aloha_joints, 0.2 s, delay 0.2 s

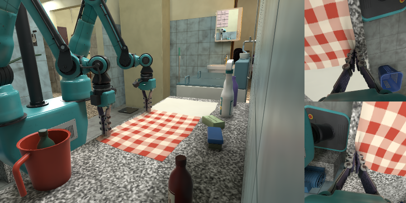R joints -32 25 156 0 90 124, 353 27 22, 0 0 -100, 100 -3 0, 2. L joints 27 24 157 0 90 62, 363 346 22, 0 0 -100, -100 2 0, 2. Torso joints 68. Camera 835 -479 317, -46 85 -26, 88 47 -3
[0.470, 0.412, 2.737, 0.002, 1.567, 1.079, 0.02, -0.566, 0.431, 2.720, -0.001, 1.573, 2.162, 0.02, 0.068]

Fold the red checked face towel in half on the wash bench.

[0.431, 0.314, 2.524, 0.002, 1.567, 1.118, 0.03, -0.524, 0.335, 2.516, -0.001, 1.573, 2.120, 0.02, 0.068]
